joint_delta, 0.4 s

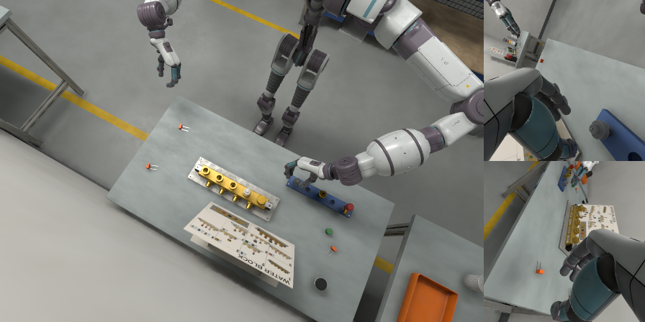R joints -2 64 13 123 86 -61 -68, 523 -398 205, 50 -9 -86, 17 98 0, 48, tips 22 24 153, 30 92 155, 6 92 154. L joints 82 77 -96 112 116 -36 -95, 563 323 112, 46 -7 -89, 15 99 0, 43, tips 21 -26 153, 33 -90 155, 9 -90 154. Torso joints 561. Camera 925 260 1219, -26 -15 -95, -56 83 2

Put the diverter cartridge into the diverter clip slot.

R500501499501498500502500t500500500i500500500 L474526497514503536473501t500500500i500500500m500500500
